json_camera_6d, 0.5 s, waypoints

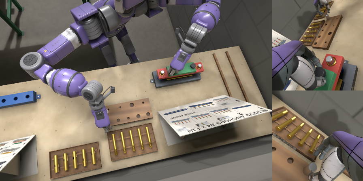R -148 155 826, -5 31 95, 24 93 -29, 41, tips 15 19 124, 24 75 125, 6 75 125, -10 40 66. L 192 -113 871, -4 31 95, 49 -82 29, 18, tips 18 -29 124, 23 -65 125, 6 -61 125, -10 -43 56. Base. Camera 920, 4 -31 -95
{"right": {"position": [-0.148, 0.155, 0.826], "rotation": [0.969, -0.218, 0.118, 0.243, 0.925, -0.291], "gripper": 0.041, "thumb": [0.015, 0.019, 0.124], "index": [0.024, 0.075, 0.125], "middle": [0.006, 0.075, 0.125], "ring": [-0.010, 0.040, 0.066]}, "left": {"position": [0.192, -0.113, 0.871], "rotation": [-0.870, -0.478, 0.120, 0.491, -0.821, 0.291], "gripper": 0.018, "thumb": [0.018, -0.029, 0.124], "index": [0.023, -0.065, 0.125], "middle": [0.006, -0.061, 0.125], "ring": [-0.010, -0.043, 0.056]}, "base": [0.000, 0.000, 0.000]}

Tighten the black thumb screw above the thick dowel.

{"right": {"position": [-0.149, 0.155, 0.825], "rotation": [0.969, -0.218, 0.117, 0.243, 0.925, -0.291], "gripper": 0.042, "thumb": [0.015, 0.019, 0.124], "index": [0.024, 0.075, 0.125], "middle": [0.006, 0.075, 0.125], "ring": [-0.010, 0.040, 0.065]}, "left": {"position": [0.190, -0.114, 0.871], "rotation": [-0.836, -0.532, 0.134, 0.547, -0.790, 0.278], "gripper": 0.000, "thumb": [0.009, -0.061, 0.109], "index": [0.022, -0.047, 0.119], "middle": [0.006, -0.048, 0.118], "ring": [-0.010, -0.043, 0.056]}, "base": [0.000, 0.000, 0.000]}
